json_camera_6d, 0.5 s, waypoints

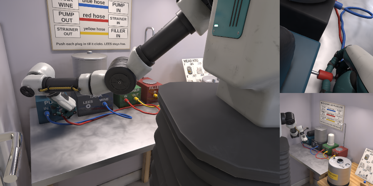R -337 105 787, -37 83 42, 88 16 45, 4, tips 16 34 106, 19 59 108, 7 45 63, -10 43 56, -22 42 51. Base. Camera 433, 6 -93 -35
{"arm": {"position": [-0.337, 0.105, 0.787], "rotation": [-0.302, -0.537, 0.788, 0.879, 0.163, 0.448], "gripper": 0.004, "thumb": [0.016, 0.034, 0.106], "index": [0.019, 0.059, 0.108], "middle": [0.007, 0.045, 0.063], "ring": [-0.010, 0.043, 0.056], "little": [-0.022, 0.042, 0.051]}, "base": [0.000, 0.000, 0.000]}

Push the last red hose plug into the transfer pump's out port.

{"arm": {"position": [-0.338, 0.106, 0.788], "rotation": [-0.302, -0.538, 0.787, 0.879, 0.163, 0.448], "gripper": 0.000, "thumb": [0.019, 0.052, 0.095], "index": [0.022, 0.040, 0.096], "middle": [0.007, 0.044, 0.064], "ring": [-0.011, 0.044, 0.055], "little": [-0.021, 0.041, 0.051]}, "base": [0.000, 0.000, 0.000]}
